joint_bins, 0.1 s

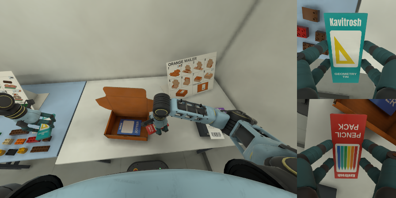R joints 44 32 -69 124 54 -104 57, 327 -69 117, 0 0 -100, 92 38 0, 44, tips 19 -28 130, 19 32 131, -19 30 131, -19 -30 131. L joints 101 96 -116 97 87 -76 106, 365 533 140, 0 0 -100, 24 -97 0, 50, tips 19 32 130, 19 -35 131, -19 -35 131, -19 32 131. Torso joints 762. Base. Head -4 54. Camera 126 -3 653, 59 -4 -81, -7 -100 0

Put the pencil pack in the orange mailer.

137 112 121 113 130 130 149 66 128 128 128 128 128 128 128 128 128 128 128 128 128 128 128 128 128 128 128 80 128 128 128 128 128 128 128 128 128 128 128 128 128 128 128 128 128 128
